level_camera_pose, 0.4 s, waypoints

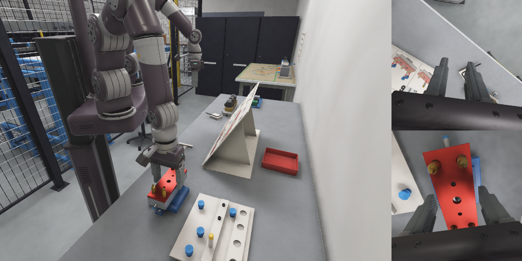R -83 427 476, 0 100 0, -93 0 38, 70. L -5 267 1034, 0 100 0, -9 0 100, 30. Base. Camera 1353, 0 47 89, 100 0 0
R479607369500600500407500538070 L499567509500600500491500600030 B500500500

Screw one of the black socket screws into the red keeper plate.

R479604369500600500407500538070
